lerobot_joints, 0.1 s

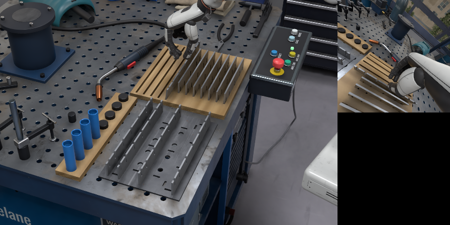R joints 6 30 87 15 39 -51, 764 -3 107, -4 0 -100, 96 29 -4, 10, tips 22 51 176, 33 82 178, 9 82 178, -14 57 94, -30 56 84. Torso joints 542. Base. Camera -188 1246 1129, 49 -60 -63, -78 -63 0
{"j1.pos": 6.1, "j2.pos": 29.9, "j3.pos": 86.9, "j4.pos": 15.5, "j5.pos": 38.5, "j6.pos": -50.5, "grip.pos": 7, "thumb_x.pos": 21.8, "thumb_y.pos": 50.8, "thumb_z.pos": 176.2, "index_x.pos": 33.3, "index_y.pos": 81.8, "index_z.pos": 178.1, "middle_x.pos": 8.9, "middle_y.pos": 81.7, "middle_z.pos": 178.2, "ring_x.pos": -14.3, "ring_y.pos": 57.0, "ring_z.pos": 94.0, "little_x.pos": -30.3, "little_y.pos": 55.5, "little_z.pos": 84.4, "t1.pos": 542.3, "forward.pos": 0.0, "left.pos": 0.0, "turn_left.pos": 0.0}

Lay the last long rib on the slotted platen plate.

{"j1.pos": 7.3, "j2.pos": 31.0, "j3.pos": 86.2, "j4.pos": 15.6, "j5.pos": 38.1, "j6.pos": -51.5, "grip.pos": 7, "thumb_x.pos": 21.8, "thumb_y.pos": 50.7, "thumb_z.pos": 176.2, "index_x.pos": 33.3, "index_y.pos": 81.9, "index_z.pos": 178.1, "middle_x.pos": 8.9, "middle_y.pos": 81.9, "middle_z.pos": 178.3, "ring_x.pos": -14.3, "ring_y.pos": 57.0, "ring_z.pos": 93.2, "little_x.pos": -29.9, "little_y.pos": 55.4, "little_z.pos": 84.5, "t1.pos": 542.3, "forward.pos": -0.2, "left.pos": -0.1, "turn_left.pos": 0.0}
